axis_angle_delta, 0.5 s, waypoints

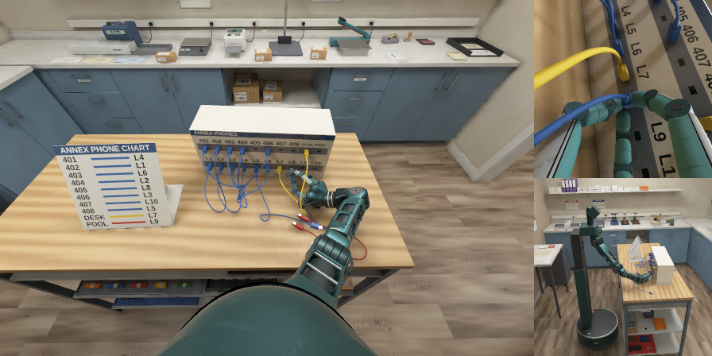R 631 -105 58, 77 64 -2, 47 -54 70, 12, tips 0 -8 152, 17 10 153, -14 8 152. Base. Head 0 50. Camera 107 0 669, 64 0 -77, 0 -100 0

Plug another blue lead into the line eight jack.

position: 0.6 0.0 0.0; gripper: 0.0; thumb: 0.0 0.8 -0.4; index: -1.4 -0.8 -0.6; middle: 0.0 0.0 0.0
base: 0.0 0.0 0.0
